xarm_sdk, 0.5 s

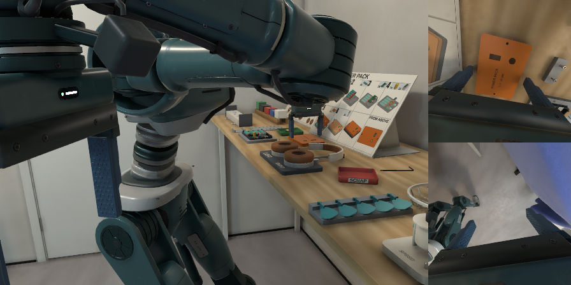R 164 -571 1075, 0 0 -100, 0 -100 0, 110. L 315 630 883, 0 0 -100, -89 -45 0, 110. Base. Camera 340 -756 1200, -28 93 -24, 96 28 -4
right.set_servo_cartesian([163.8, -571.1, 1075.0, -180.0, 0.0, 0.0])
right.set_gripper_position(850)
left.set_servo_cartesian([314.7, 630.2, 882.9, 179.9, -0.2, -63.5])
left.set_gripper_position(850)
base.move(0.0, 0.0, 0.0)

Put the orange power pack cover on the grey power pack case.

right.set_servo_cartesian([163.7, -571.1, 1075.2, -180.0, 0.0, 0.0])
left.set_servo_cartesian([315.2, 629.5, 872.7, 180.0, -0.2, -63.4])
